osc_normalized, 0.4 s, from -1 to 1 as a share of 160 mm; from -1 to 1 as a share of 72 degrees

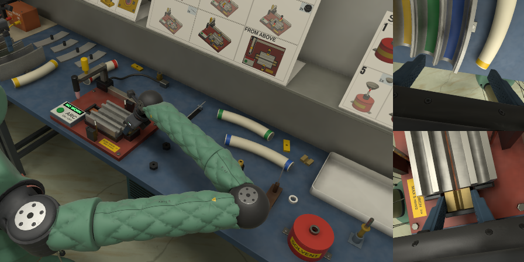R 573 -61 60, -2 50 -87, 100 5 0, 43. L 507 652 167, 0 0 -100, 0 -100 0, 110. Camera -112 -808 992, 62 40 -68, 60 -79 8

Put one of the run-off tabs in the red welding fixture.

[0.002, -0.002, -0.013, -0.001, 0.001, 0.007, 0.03, 0.000, 0.000, 0.000, 0.000, 0.000, 0.000, -1.00]
